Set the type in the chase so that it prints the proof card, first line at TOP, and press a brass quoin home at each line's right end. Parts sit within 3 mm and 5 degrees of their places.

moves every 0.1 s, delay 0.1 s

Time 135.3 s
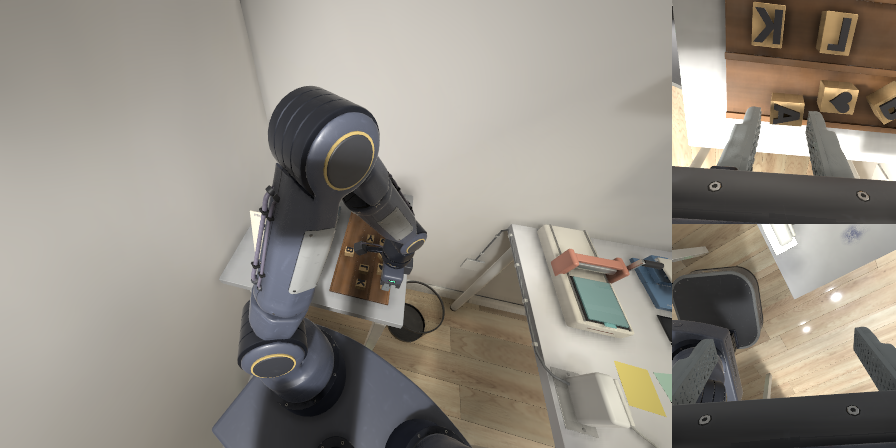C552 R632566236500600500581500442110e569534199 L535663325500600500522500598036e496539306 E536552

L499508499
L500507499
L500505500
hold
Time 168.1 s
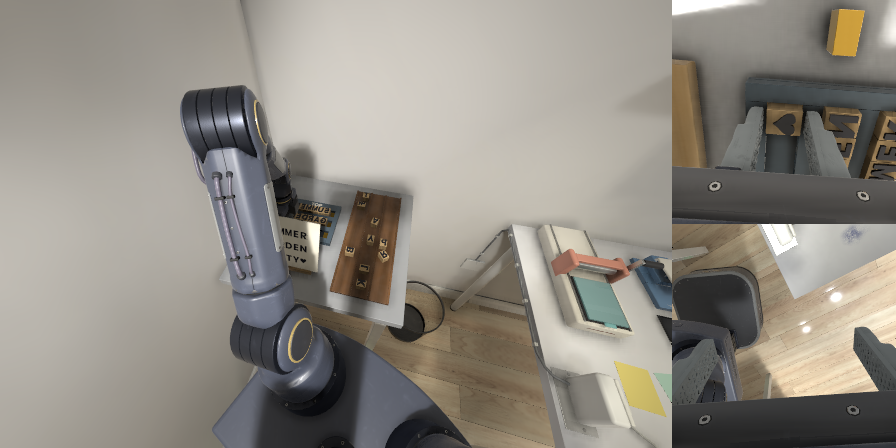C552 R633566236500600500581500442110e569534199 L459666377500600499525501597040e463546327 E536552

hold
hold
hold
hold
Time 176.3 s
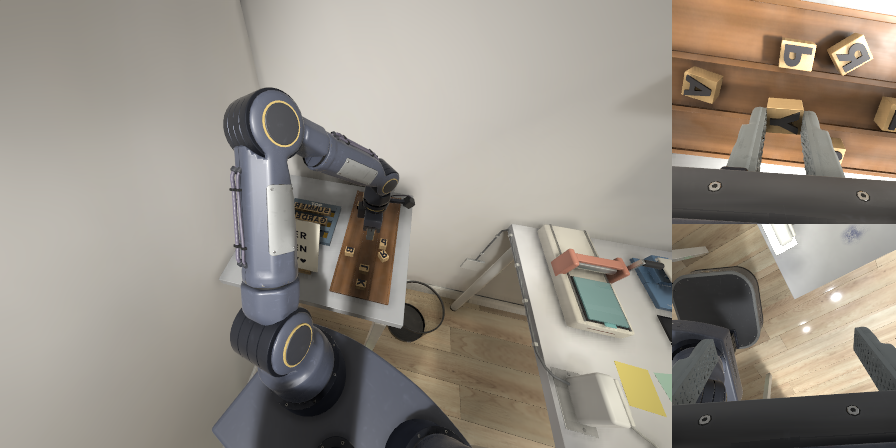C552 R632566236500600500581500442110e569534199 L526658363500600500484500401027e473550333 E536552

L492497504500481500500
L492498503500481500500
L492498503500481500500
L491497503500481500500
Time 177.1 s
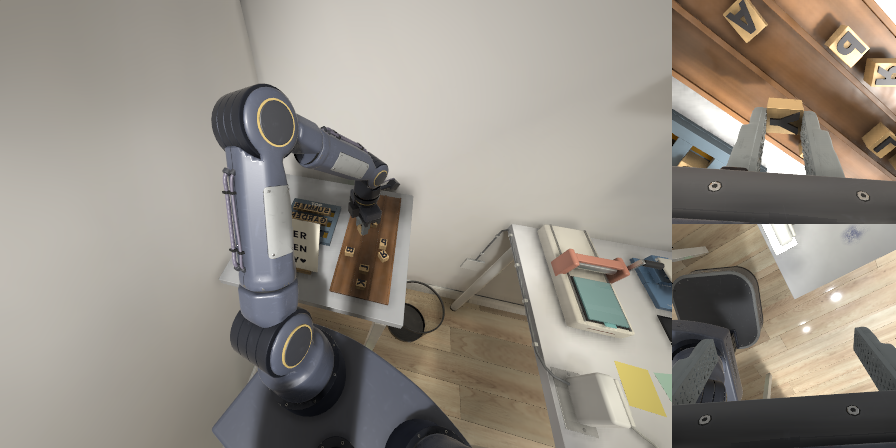C552 R632566236500600500581500442110e569534199 L519656366500600500539500408027e471547330 E536552

L491498503500481500500
L490499503500481500500
L490499502500482500500
L489499503500481500500
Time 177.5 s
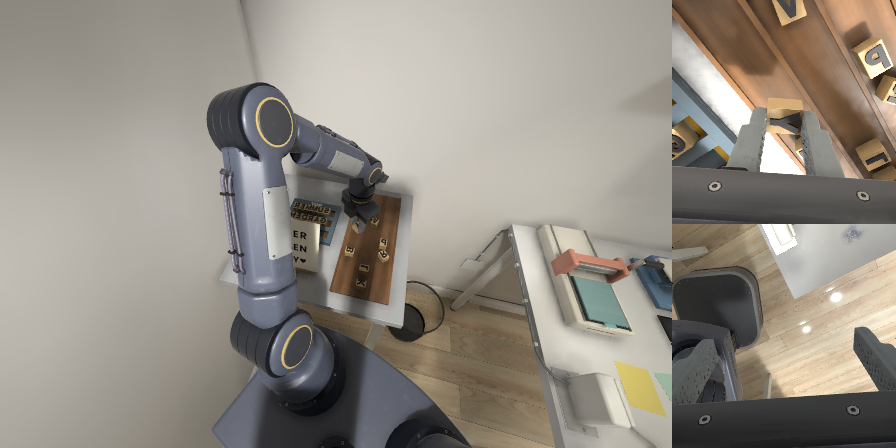C552 R632566236500600500581500442110e569534199 L516655368500600500563500422027e471546328 E536552

L490499503500481500500
L491498503500482500500
L491498503501482500500
L490498503501481500500
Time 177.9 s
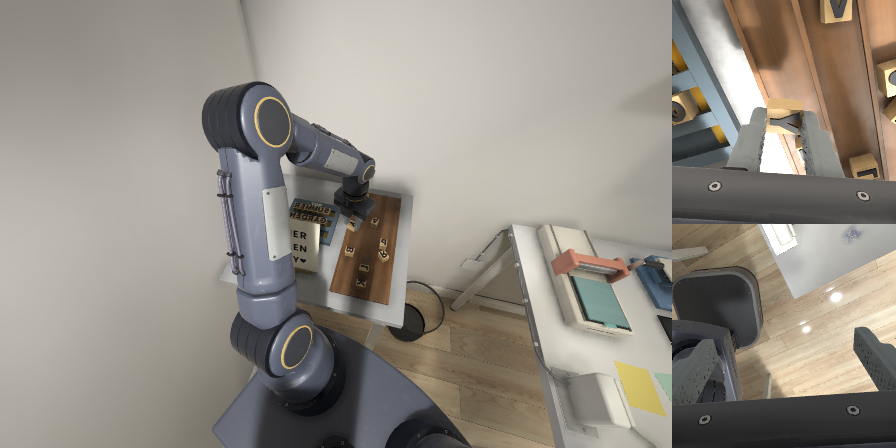C552 R632566236500600500581500442110e569534199 L512655369500600500582500442027e470545327 E536552

L490499502500481500500
L489499502500482500500
L489499502500481500500
L489499502500481500500
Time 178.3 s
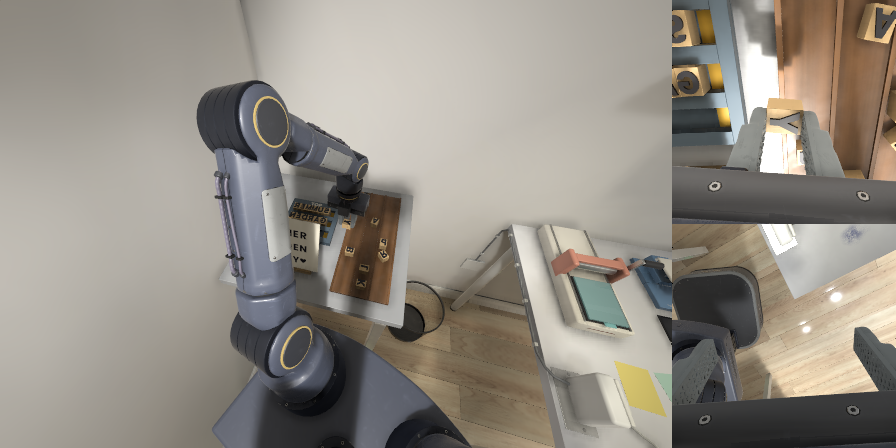C552 R632566236500600500581500442110e569534199 L507655371500600500594500467027e470544325 E536552

L490499502500481500500
L489499501500481500500
L489499502500481500500
L489499502500482500500
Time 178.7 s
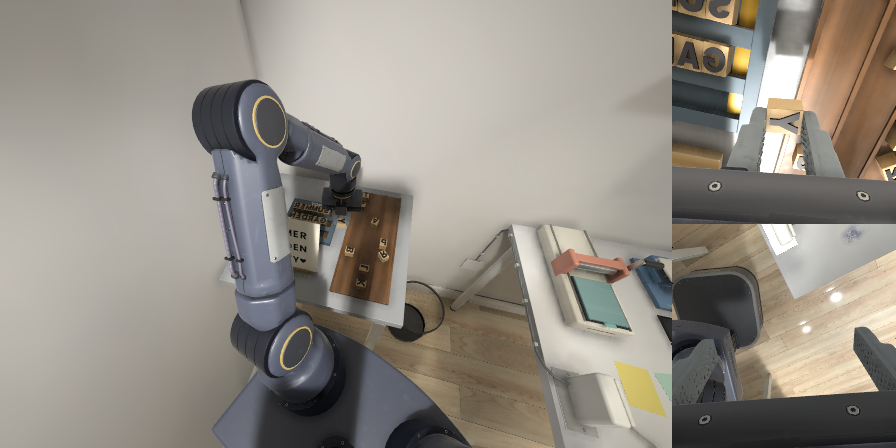C552 R632566236500600500581500442110e569534199 L503655371500600500600500495027e469544324 E536552

L488500503500482500500
L488500502500481500500
L488500502500481500500
L488500502500481500500
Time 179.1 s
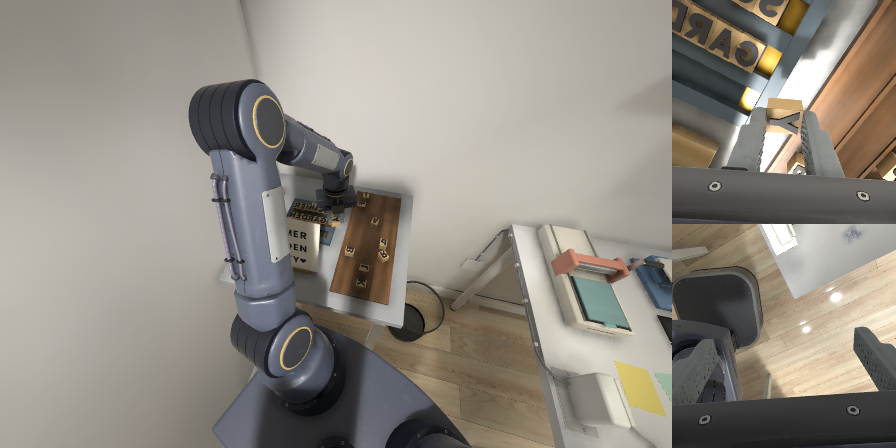C552 R632566236500600500581500442110e569534199 L498655373500600500598500522027e469543323 E536552

L487500502500481500500
L486499501500481500500
L485499501500481500500
L485499501500482500500
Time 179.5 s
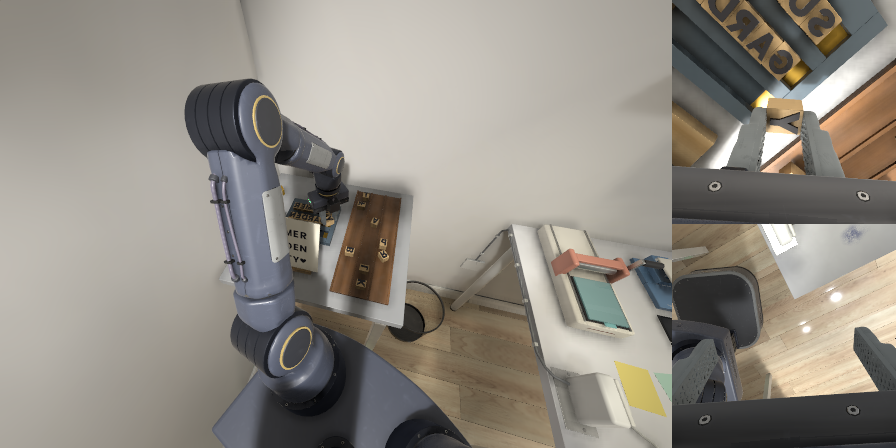C552 R632566236500600500581500442110e569534199 L493655374500600500588500548027e468543322 E536552

L485500502500482500500
L484500502500481500500
L484500502500481500500
L483500501500481500500
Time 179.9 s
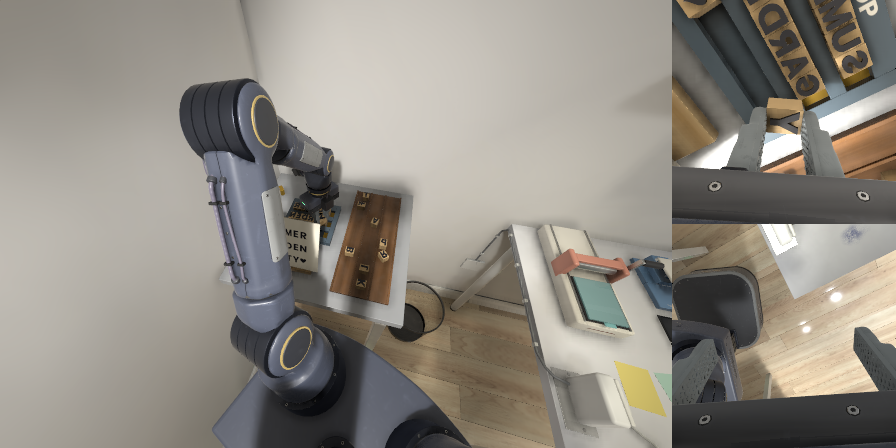C552 R633566236500600500581500442110e569534199 L487655375500600500571500570027e467542322 E536552

L483500500500482500500
L481500500500481500500
L479500500500481500500
L474501500500481501500
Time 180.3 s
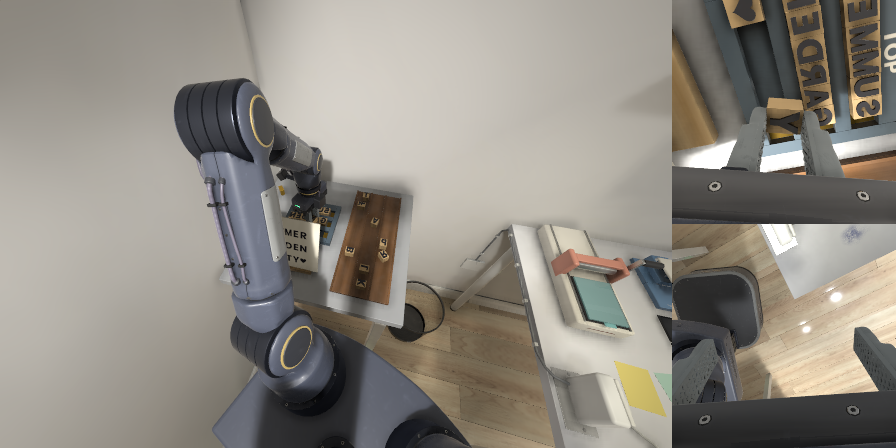C552 R633566236500600500581500442110e569534199 L479655375500600500549500587027e466542321 E536552

L472502500500482501500
L471504499501485500500
L473507499501489500500
L483512499
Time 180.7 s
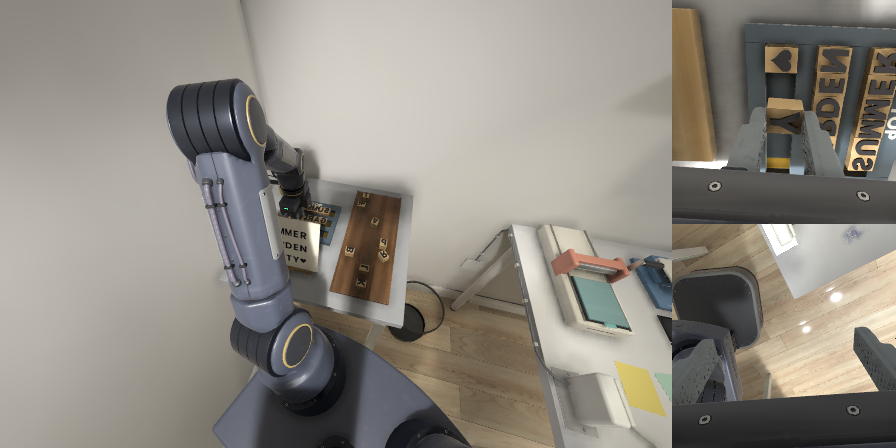C552 R632566236500600500581500442110e569534199 L467657375500600500525500597027e463542321 E536552

L494515500e498506511
L499512500500500500500
L500506500
L500503499
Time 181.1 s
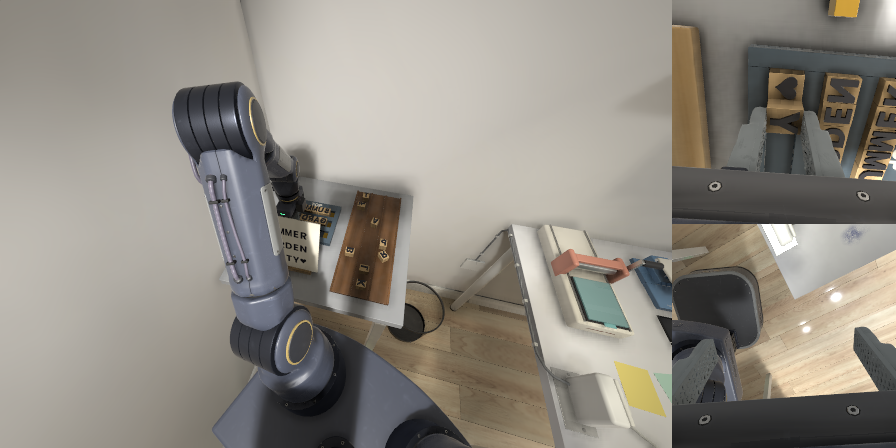C552 R633566236500600500581500442110e569534199 L465662375500600500524500597027e463544324 E536552

hold
hold
L500499499
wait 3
L500500499
L500502499
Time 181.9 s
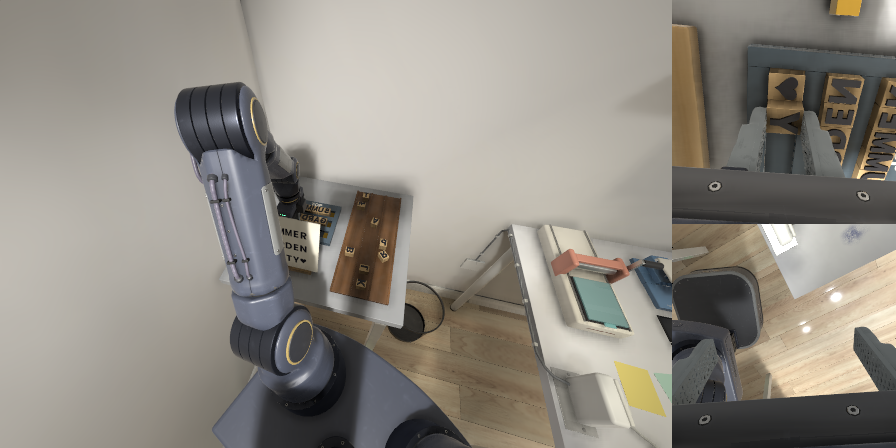C552 R633566236500600500581500442110e569534199 L465663375500600500524500597027e463545325 E536552

L499503498
L499504499
L500504499
L500504500
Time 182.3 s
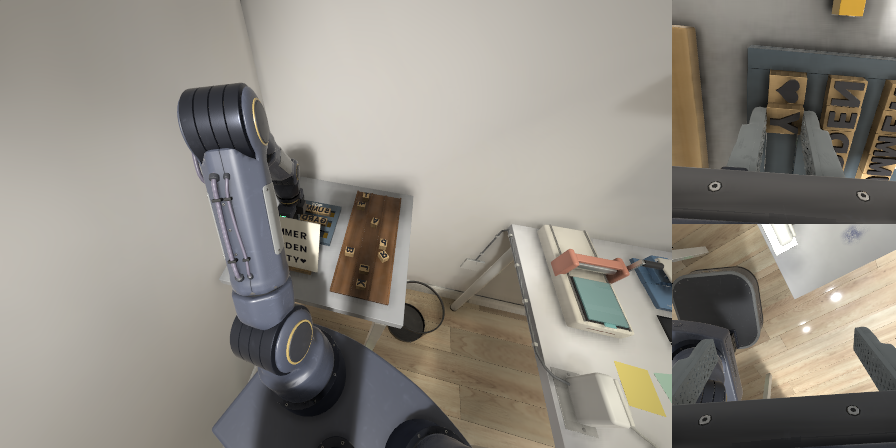C552 R633566236500600500581500442110e569534199 L465665375500600500524500597027e463545326 E536552

L499503500
L497502500
L497500499
hold
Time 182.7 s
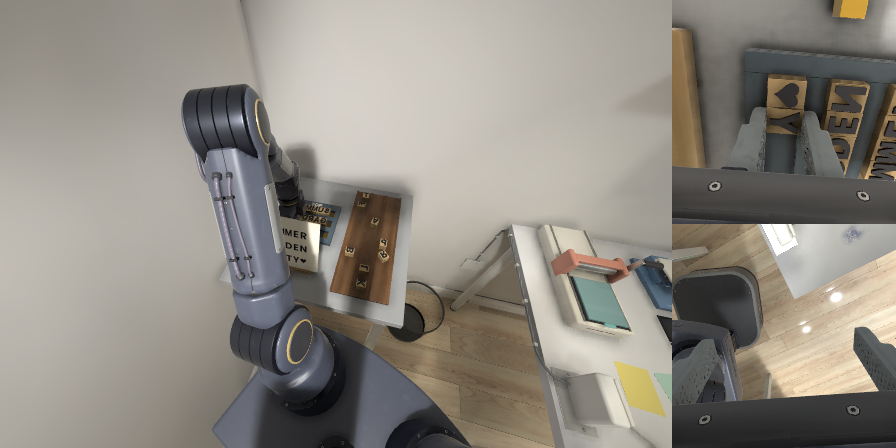C552 R633566236500600500581500442110e569534199 L465666375500600500524500597027e464546327 E536552

hold
hold
L499499499500500500514
L499499499500500500509
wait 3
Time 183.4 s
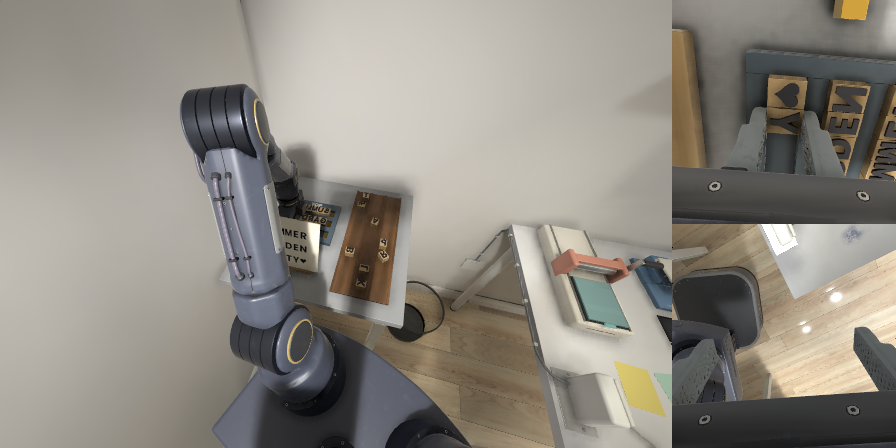C552 R633566236500600500581500442110e569534199 L465666375500600500524500597033e463546327 E536552

hold
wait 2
L499496499
L500491499
L503484501
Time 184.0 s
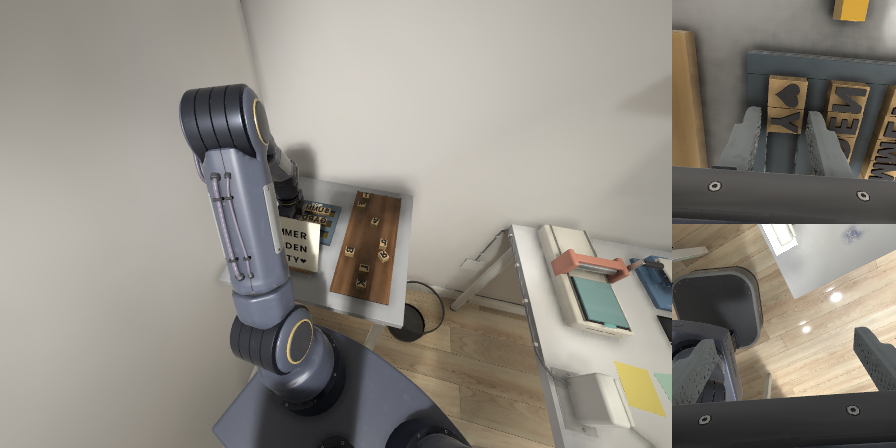C552 R633566236500600500581500442110e569534199 L464665375500600500524500597036e463546326 E536552

L508480504
L517484509
L526489514
L531495517
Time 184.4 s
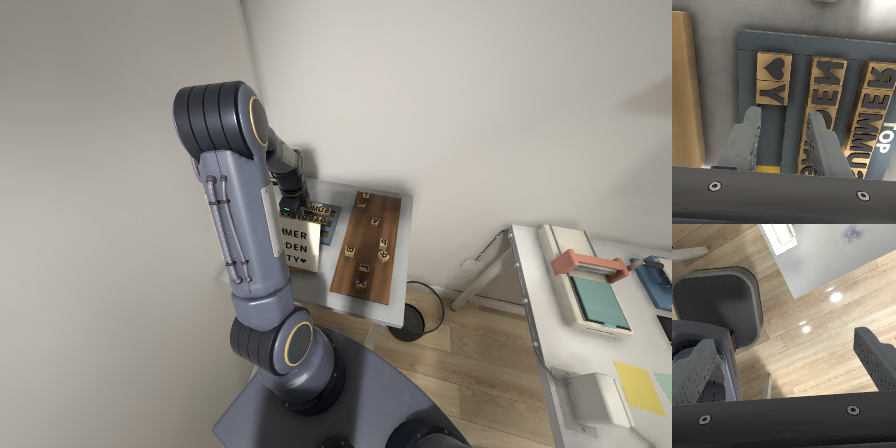C552 R633566236500600500581500442110e569534199 L470658378500600500524500597036e464544323 E536552

L532496518500499500500
L531497519
L530497519
L531498519
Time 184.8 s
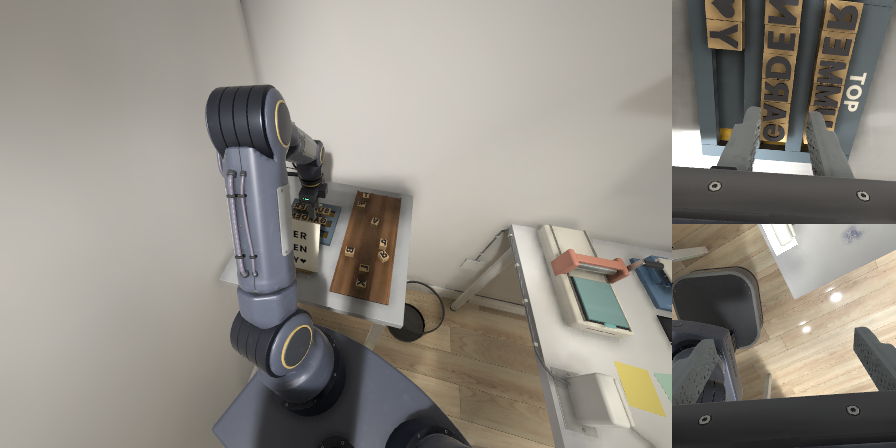C552 R633566236500600500581500442110e569534199 L483657386500600500523500597036e471546328 E536552

L531499518
L531500517500499500500
L531500517
L533500518
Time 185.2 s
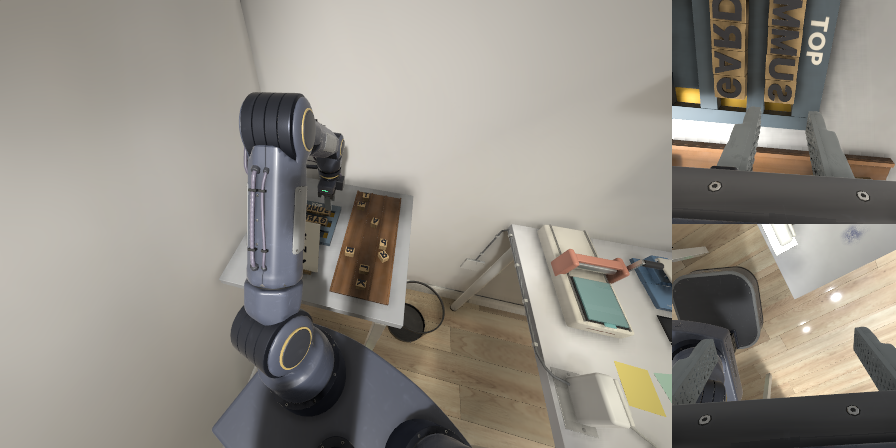C552 R632566236500600500581500442110e568534199 L498657395500600500522501597036e481552334 E536552

L531500518
L531500519
L529500518501499499500
L530501518
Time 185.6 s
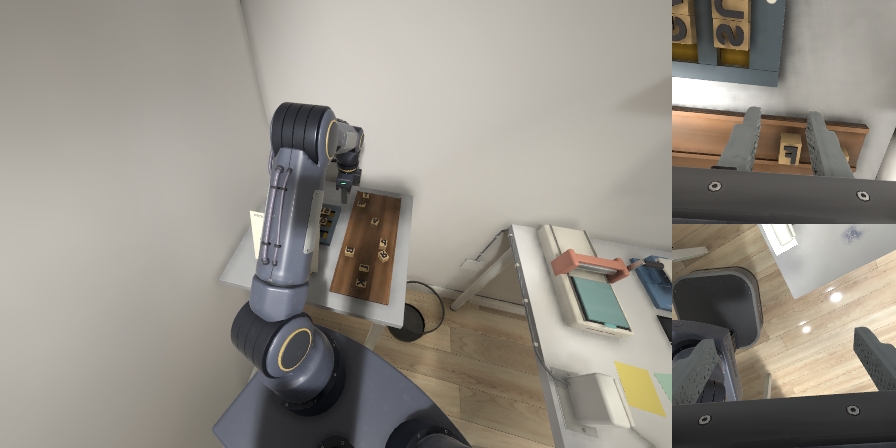C552 R632566236500600500581500442110e568534199 L509657402500600500522501597036e487557338 E536552

L531502518500499500500
L529503518
L526504516
L518507511
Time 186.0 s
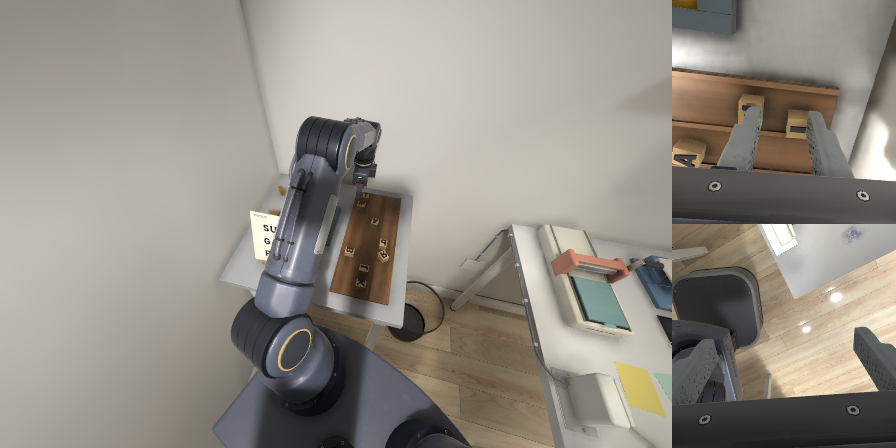C552 R632566236500600500581500442110e568534199 L522658410500600499521501598036e495566343 E536552

L511509505
L505508502
L502506501
L499503500
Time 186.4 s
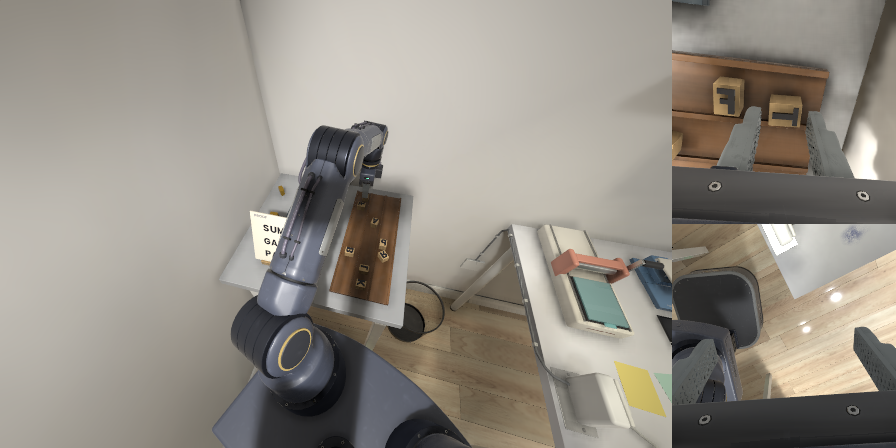C552 R632566235500600500581500442110e568534199 L527662412500600500521501598036e499572346 E536552

hold
L499499499
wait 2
L501500499
L502501499
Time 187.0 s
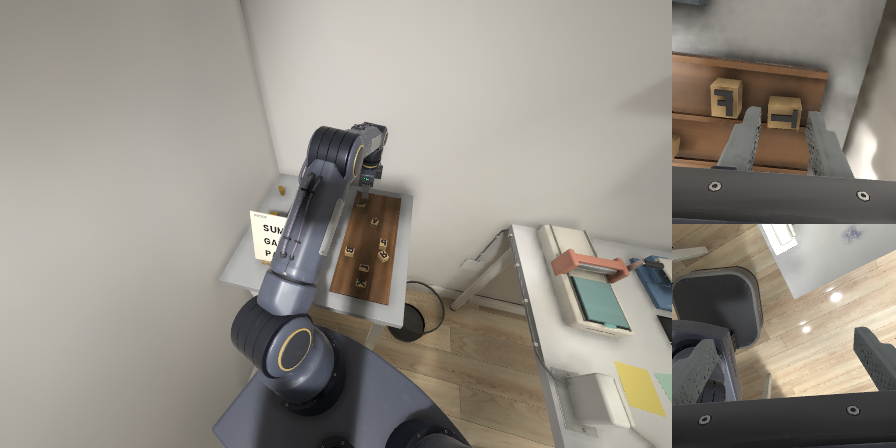C552 R632566235500600500581500442110e568534199 L526662412500600500521500598036e499572346 E536552

L501504499
L499507499
L499508499
L499507500
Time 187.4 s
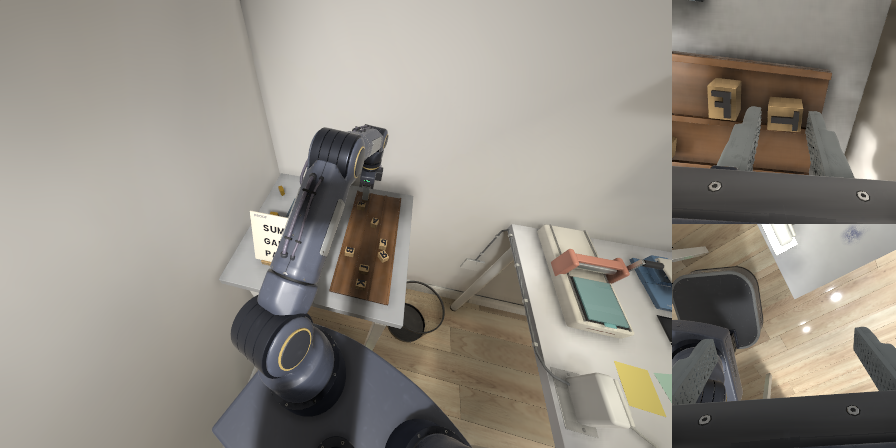C552 R632566236500600500581500442110e568534199 L527665412500600500521500598036e499573347 E536552

L500504500
hold
hold
L499499499
L499499499500500500487
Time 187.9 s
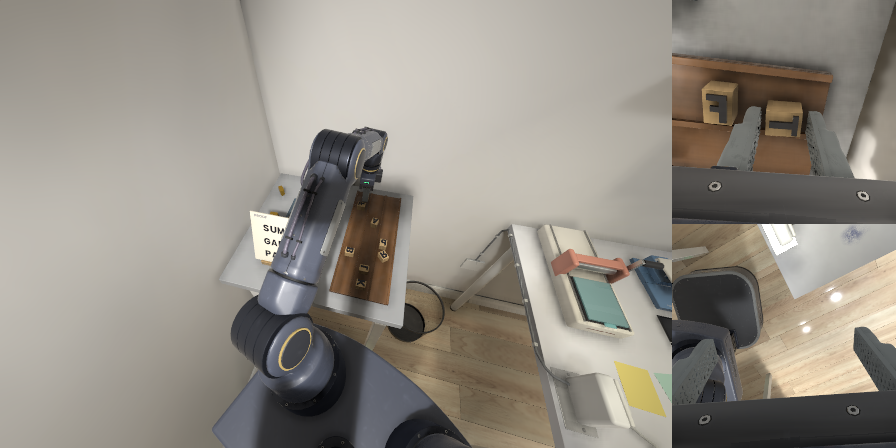C552 R632566235500600500581500442110e568534199 L527667412500600500521500598036e500574347 E536552

hold
hold
hold
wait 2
L499496499500500500495
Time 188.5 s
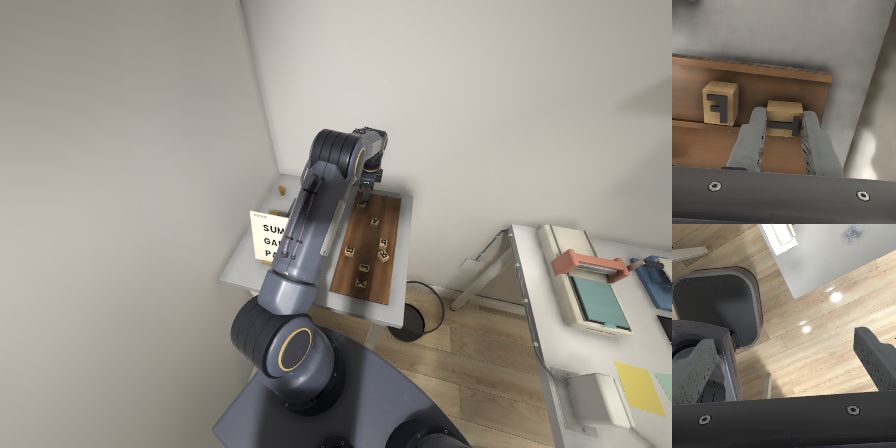C552 R632566235500600500581500442110e568534199 L527666412500600500521500598027e500574347 E536552

L499490499
L499481499
L497475498
L487479491
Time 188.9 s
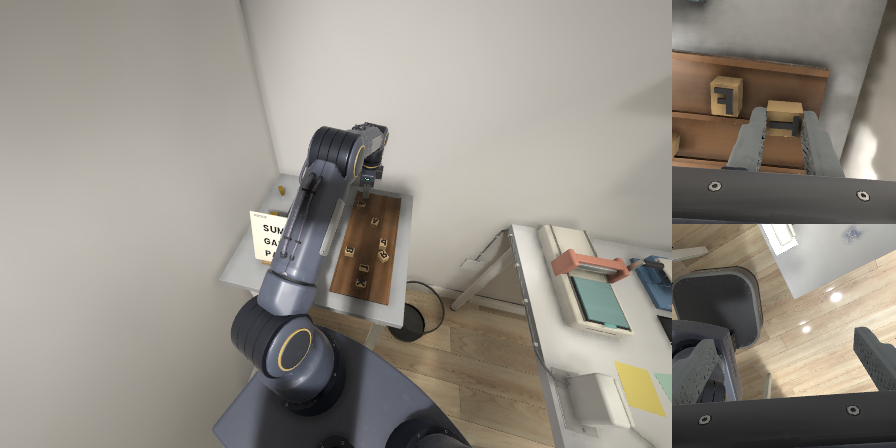C552 R632566235500600500581500442110e568534199 L527660412500600500521500598027e499571345 E536552

L476486484
L470491481
L469494480
L469496479500501500500
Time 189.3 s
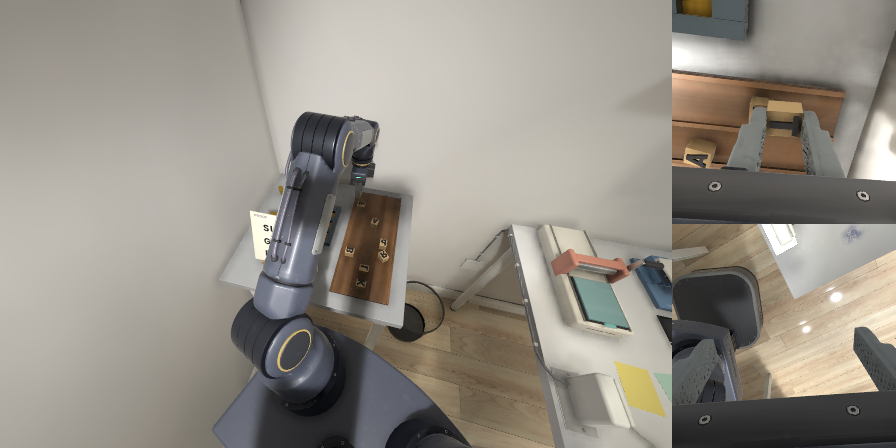C552 R632566235500600500581500442110e568534199 L517656406500600500521500598027e494563341 E536552

L468497477
L467498477
L468499479
L468499479
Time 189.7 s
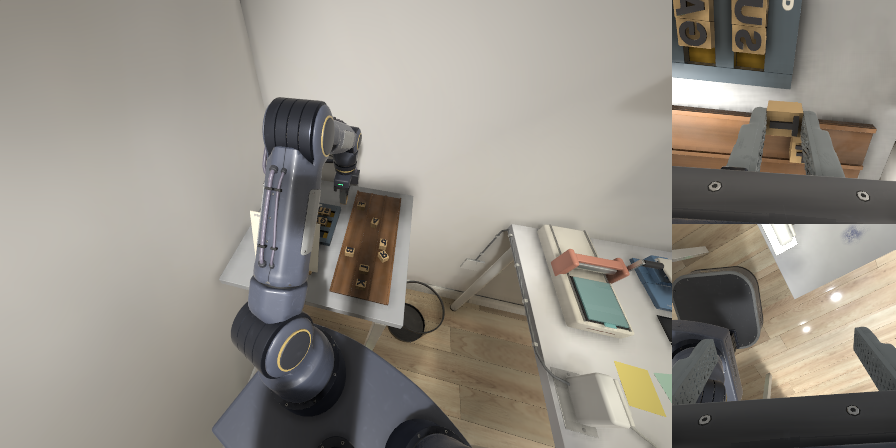C552 R632566236500600500581500442110e568534199 L504655397500600500522500598027e485554335 E536552

L468499479499501500500
L468499479
L468500479
L468501478500500500500
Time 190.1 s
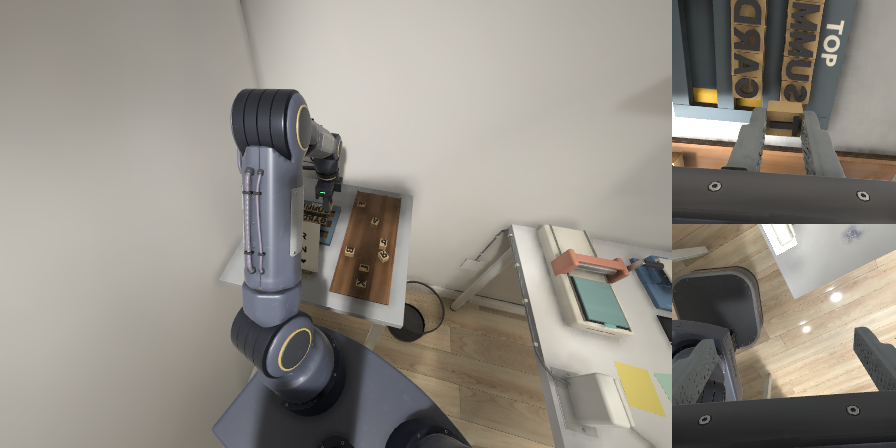C552 R632566236500600500581500442110e569534199 L490655387500600499523500597027e475547329 E536552

L467502478
L468502478500501500500
L468502478
L472504481
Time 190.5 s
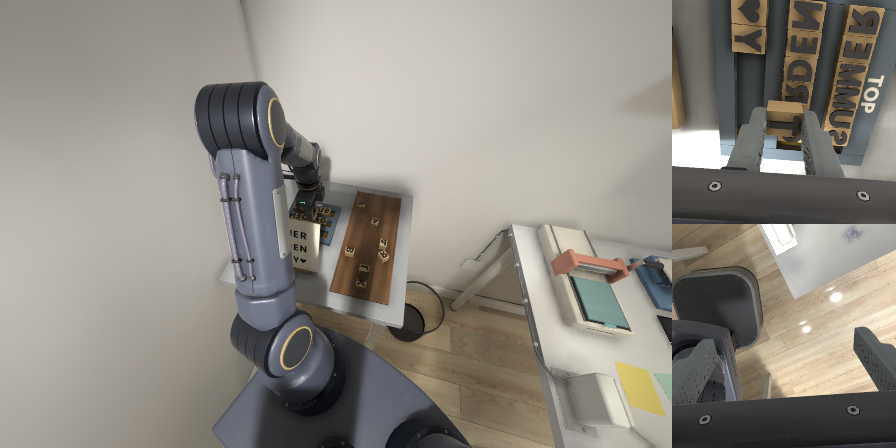C552 R632566236500600500581500442110e569534199 L478656379500600500524500597027e469544324 E536552

L476507484
L485512490
L494515496
L500513499e500506508
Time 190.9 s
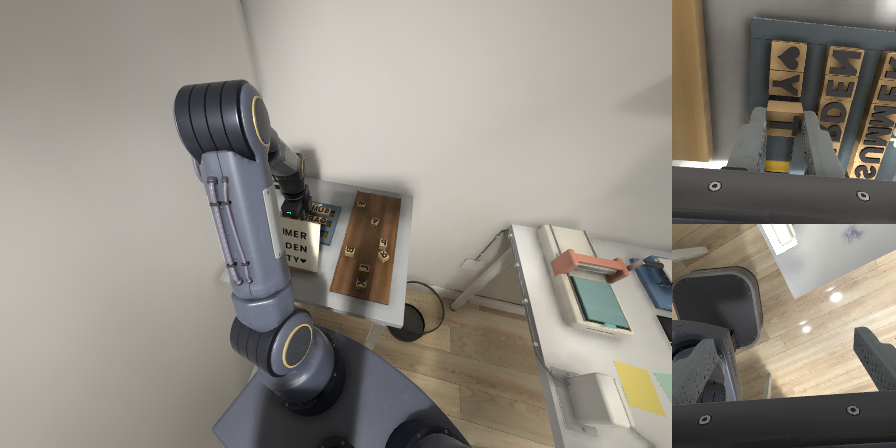C552 R633566236500600500581500442110e569534199 L470660374500600499524500597027e465543322 E536552

L500508500
L500502500
hold
hold
hold
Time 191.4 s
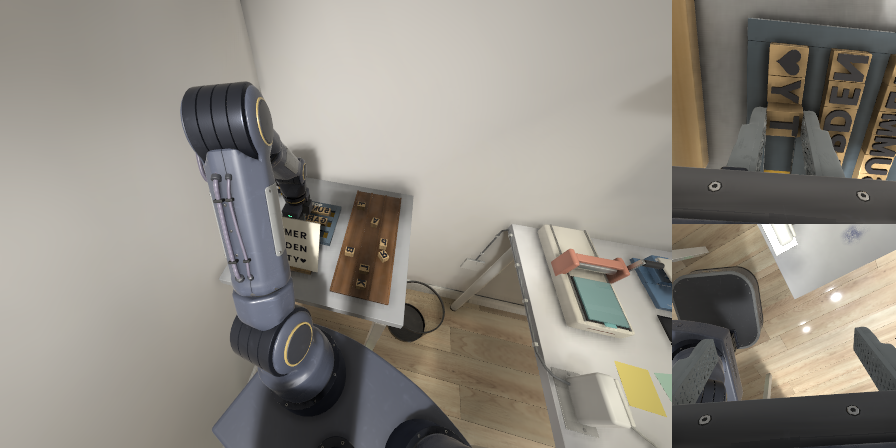C552 R633566236500600500581500442110e569534199 L470663374500600499524500597027e465544325 E536552

L499500499500501500500
hold
L499501498
L500502498
L500503499
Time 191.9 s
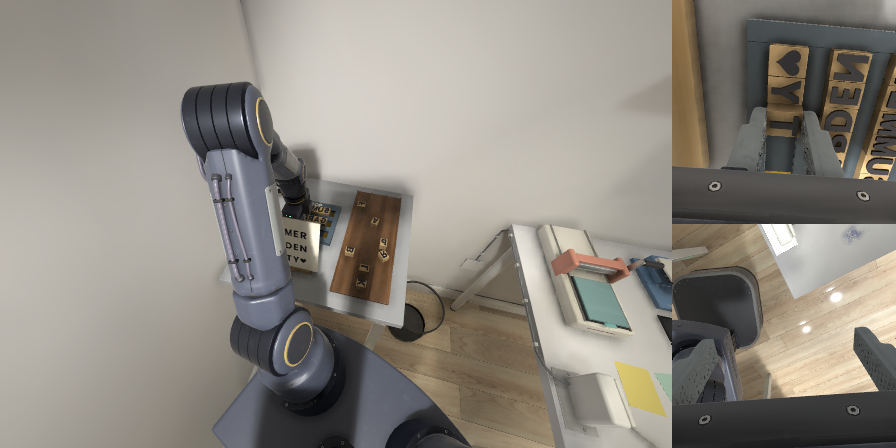C552 R633566236500600500581500442110e569534199 L470663374500600499525501597027e465544325 E536552

L500504499
L499505499
L499504499
L498502499
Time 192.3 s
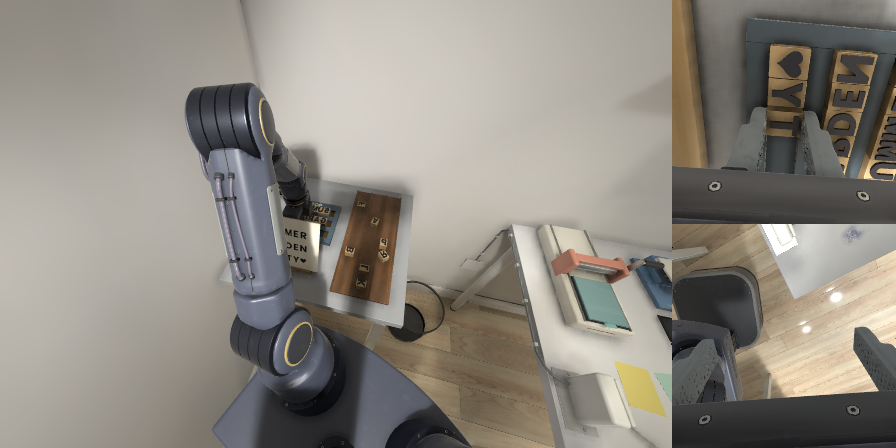C552 R633566236500600500581500442110e569534199 L470665374500600499525501597027e466545326 E536552

hold
hold
L499500499
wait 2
L499499499500500500514
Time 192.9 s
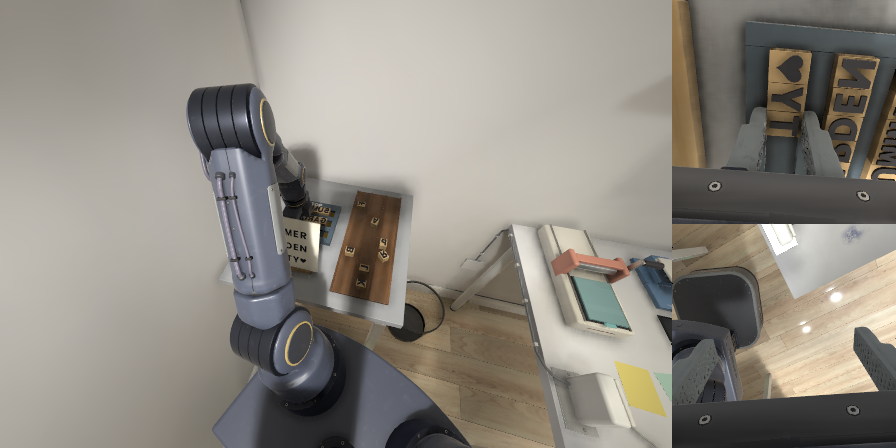C552 R632566236500600500581500442110e569534199 L469666374500600500525500597027e466545326 E536552

L499499499500500500509
hold
hold
hold
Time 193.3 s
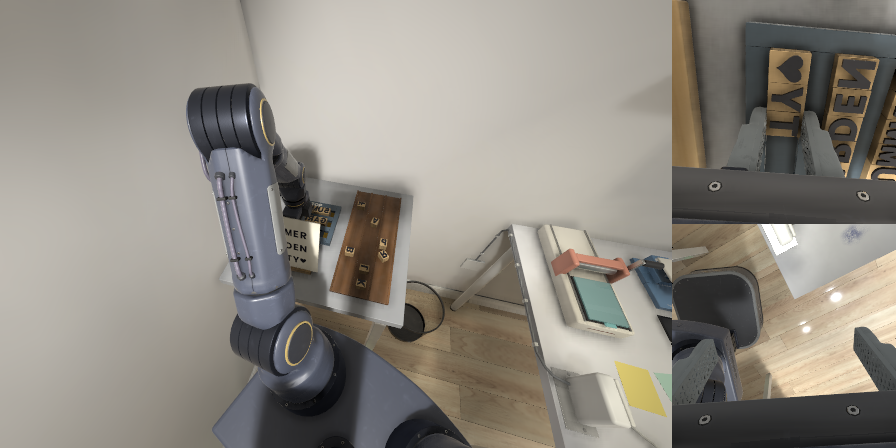C552 R632566236500600500581500442110e569534199 L469666374500600500525500597034e465545326 E536552

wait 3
L500496499
L500491499
L502485500501503500500
L505481500501506500500
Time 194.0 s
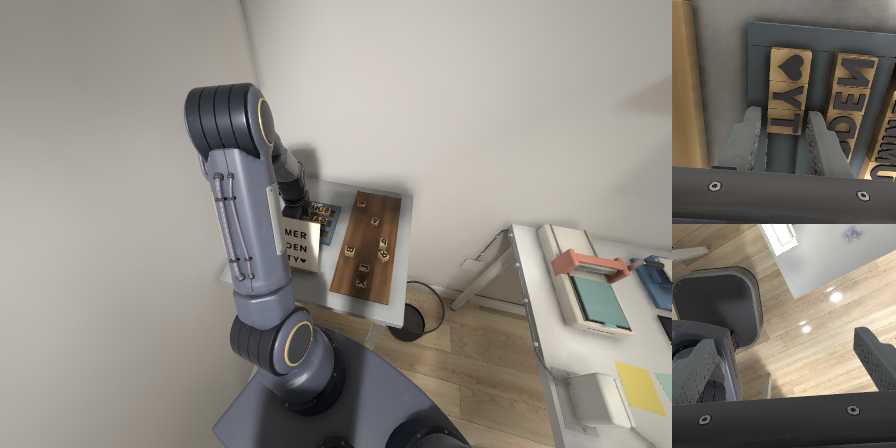C552 R633566236500600500581500442110e569534199 L469664374500600499525501597036e465545325 E536552

L510484500500511500500
L515491499500516500500
L519495498500518500500
L520496497500519500500
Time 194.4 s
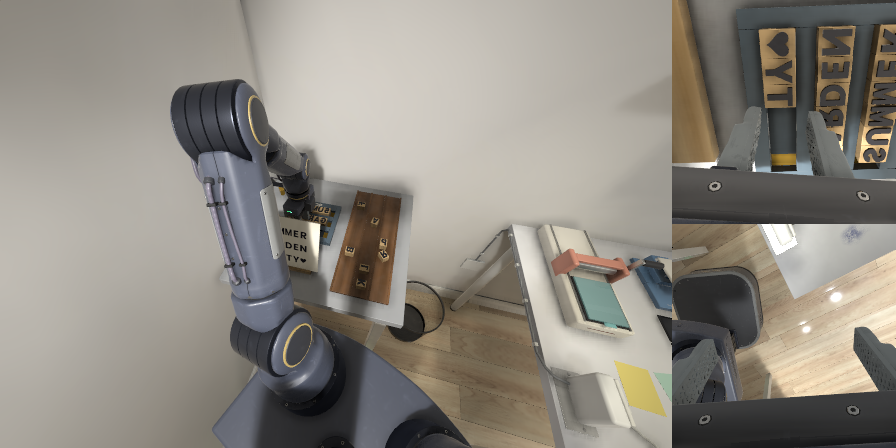C552 R633566236500600500581500442110e569534199 L475659374500600500542500591036e465542322 E536552

L520497498500519500500
L520498497500519500500
L520499497500519500500
L519498497500519500500
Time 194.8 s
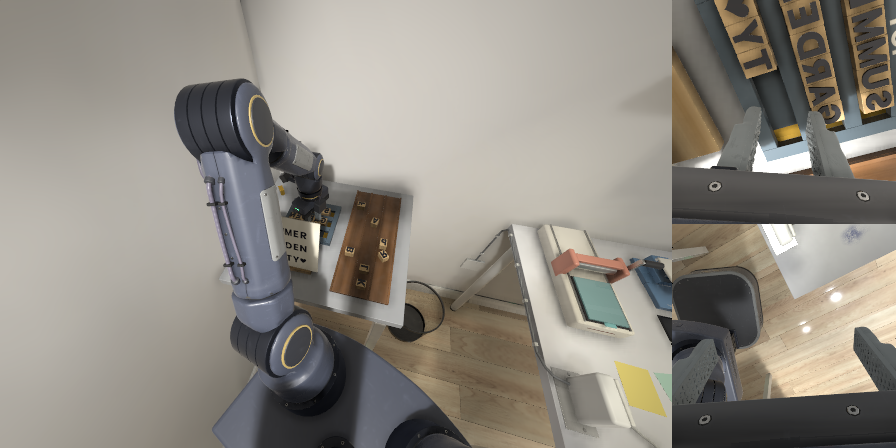C552 R633566236500600500581500442110e569534199 L482658373500600500563500578036e466542322 E536552

L519498497500519500500
L518498496500519500500
L518498495500519500500
L518497495500519499500
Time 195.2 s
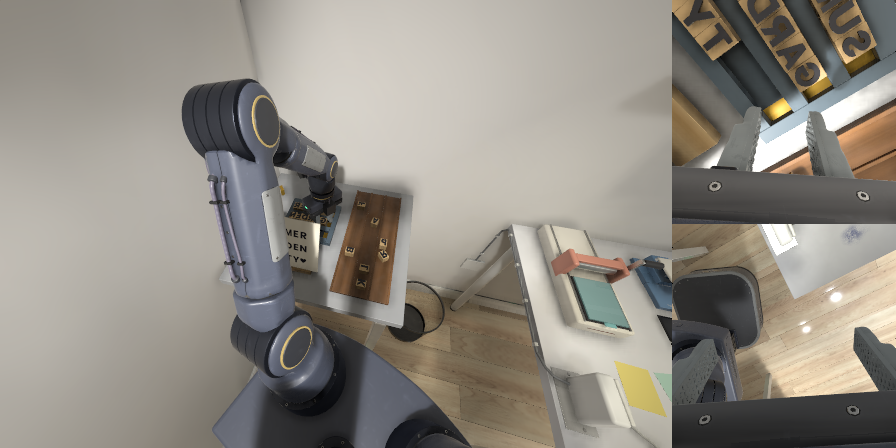C552 R633566236500600500581500442110e569534199 L490657372500600500582500557036e468543322 E536552

L518498494500519499500
L517499494500518500500
L518499493500518500500
L518499494500519500500
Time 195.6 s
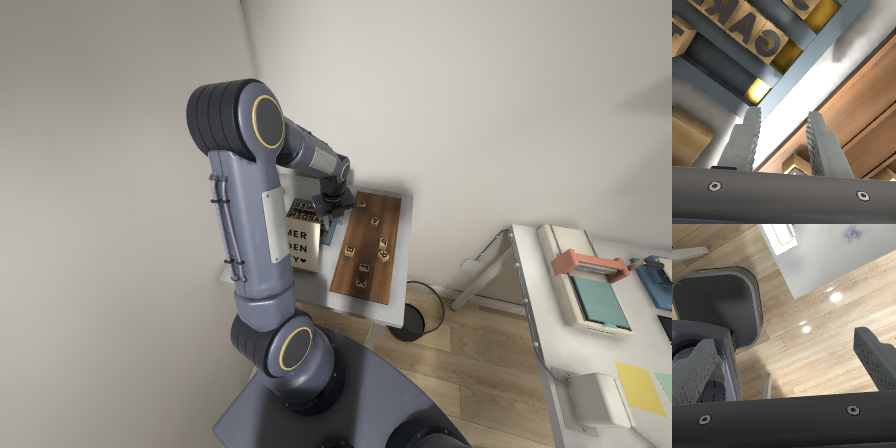C552 R632566236500600500581500442110e569534199 L498657370500600500595500533036e469543323 E536552

L517500493500519500500
L517500493500519500500
L518499491500519500500
L517499491500519500500
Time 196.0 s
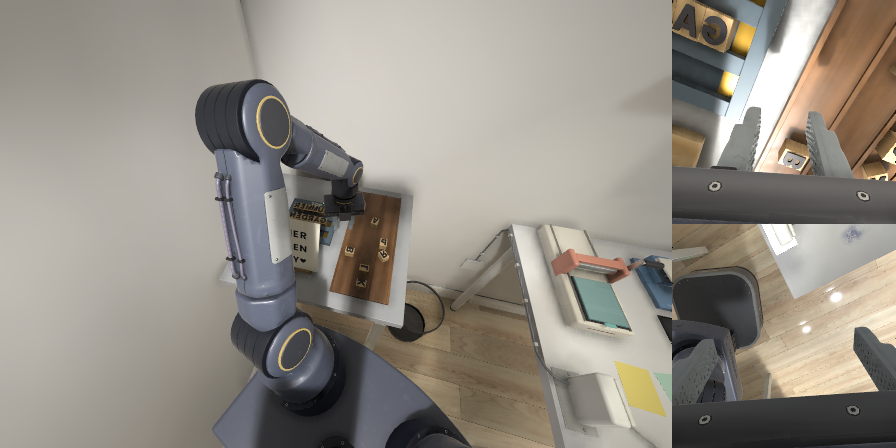C552 R632566236500600500581500442110e569534199 L506657368500600500600500505036e471543324 E536552

L516499491500518500500
L517499491500519500500
L518500490500519500500
L518500489500519499500
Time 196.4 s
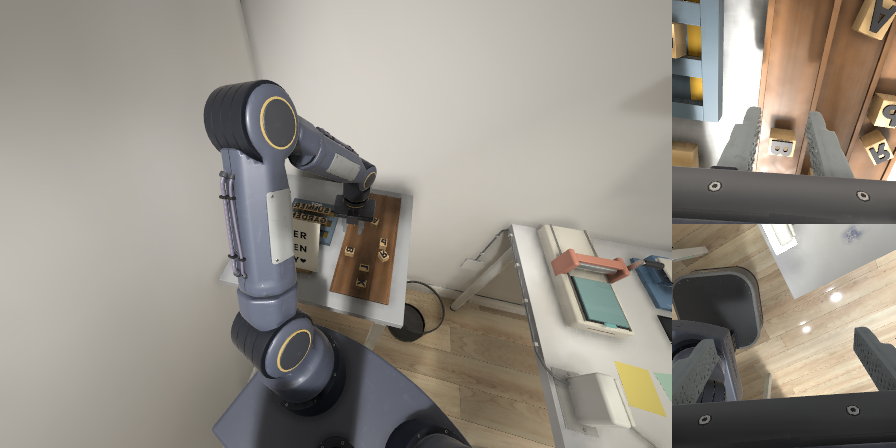C552 R632566236500600500581500442110e569534199 L513656364499600500598501478036e473544324 E536552

L516500489500519499500
L516500488500519500500
L516501488500518500500
L517501487500519500500
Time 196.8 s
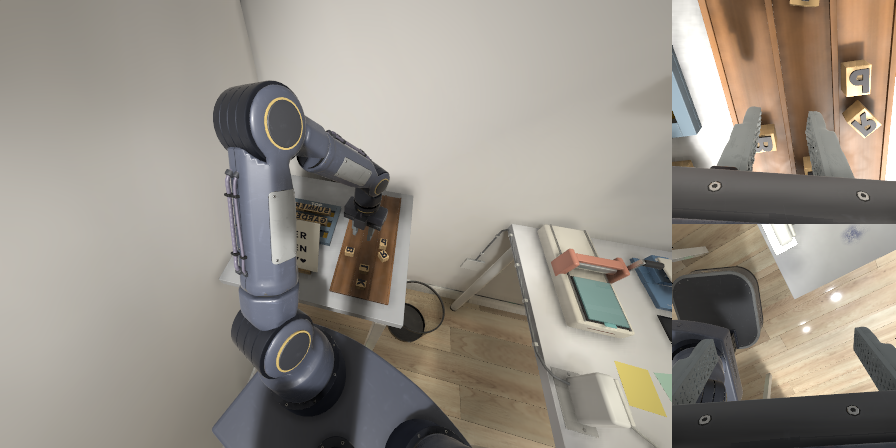C552 R632566236500600500581500442110e569534199 L521657360500600500588500452036e475544325 E536552

L516501487500519500500
L516501486500519500500
L515501486500519500500
L515502487500519500500
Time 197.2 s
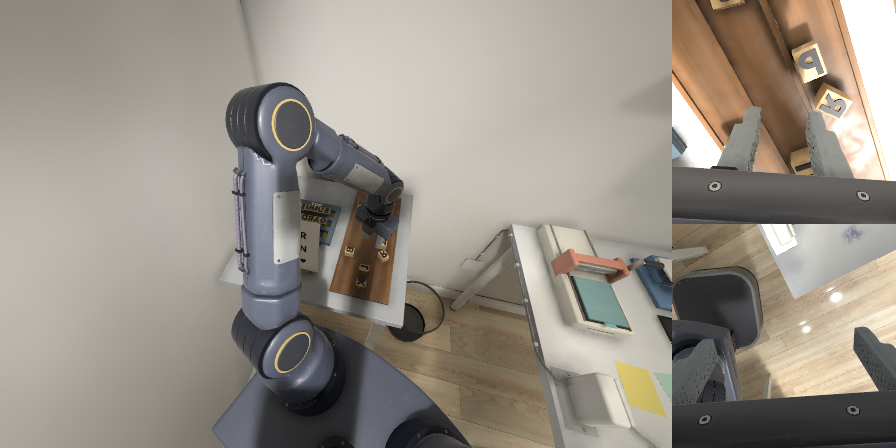C552 R632566236500600500581500442110e569534199 L528657354500600500571500429036e478545326 E536552

L514502488500517500500
L512502489500515500500
L509505490500512500500
L506508493500509500500
